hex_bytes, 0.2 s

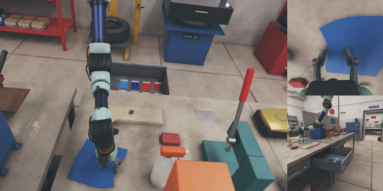R -50 813 455, 12 99 -3, -97 12 23, 55. Base. Camera 1001, 7 66 75, 99 -11 0

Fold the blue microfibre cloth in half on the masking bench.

8058137CC9DB8057E76DC800800800
